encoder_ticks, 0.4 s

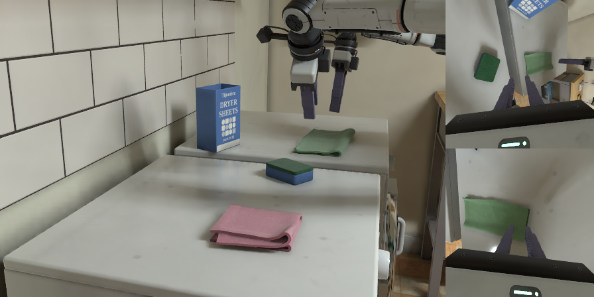R joints 87 48 -76 69 -87 91 25, 580 -321 84, 9 20 -98, -5 -98 -21, 31. L joints 104 28 -105 57 -40 73 22, 599 89 160, 0 -62 -79, 0 -79 62, 30. Torso joints 319. Camera 458 1161 358, 30 -92 -27, -95 -31 0
3036,2592,1182,2834,1057,3082,2331,31,3236,2368,849,2701,1595,2882,2300,30,319

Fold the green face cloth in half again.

2966,2596,1169,2837,1038,3006,2317,42,3236,2368,849,2701,1594,2882,2300,30,319
